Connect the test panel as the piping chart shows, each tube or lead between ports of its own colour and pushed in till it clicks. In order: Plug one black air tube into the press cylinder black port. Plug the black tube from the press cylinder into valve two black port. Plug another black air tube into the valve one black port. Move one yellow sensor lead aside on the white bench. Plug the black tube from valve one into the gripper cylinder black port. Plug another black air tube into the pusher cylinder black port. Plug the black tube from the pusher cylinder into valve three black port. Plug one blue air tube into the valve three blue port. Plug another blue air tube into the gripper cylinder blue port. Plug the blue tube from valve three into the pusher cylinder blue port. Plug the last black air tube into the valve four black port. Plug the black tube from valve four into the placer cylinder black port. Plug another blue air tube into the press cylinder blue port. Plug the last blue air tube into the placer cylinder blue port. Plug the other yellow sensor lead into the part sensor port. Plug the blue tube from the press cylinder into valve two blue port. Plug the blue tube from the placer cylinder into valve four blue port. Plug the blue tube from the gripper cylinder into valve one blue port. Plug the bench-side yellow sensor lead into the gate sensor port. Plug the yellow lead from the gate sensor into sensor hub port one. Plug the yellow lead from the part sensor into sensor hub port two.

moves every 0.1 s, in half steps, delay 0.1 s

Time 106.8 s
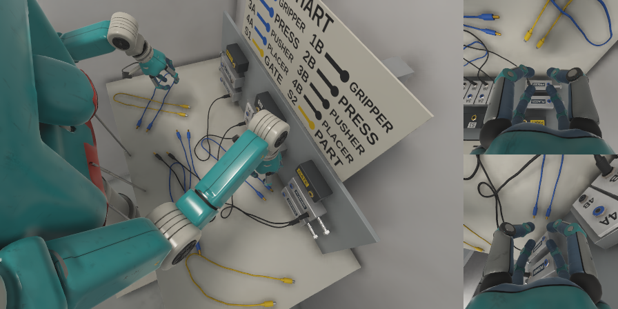C562 R537656316515599496598486516031t500478623i522500623m500522623r478500623e480617266 L460649397540590517413532539031t500522623i522500623m500478623r478500623e370623393

R505574488494524500500
R503556492496518500500
R502532496498510500500
R502512498500504500500
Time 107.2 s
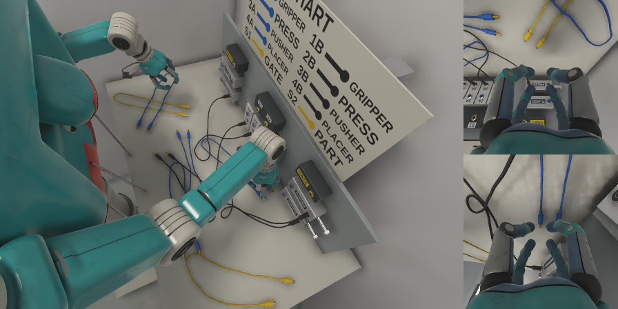C562 R538671314512599489599487500031t500478623i522500623m500522623r478500623e480616268 L460649397540590517413532539031t500522623i522500623m500478623r478500623e370623393

hold
R498498500
hold
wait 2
R498510500
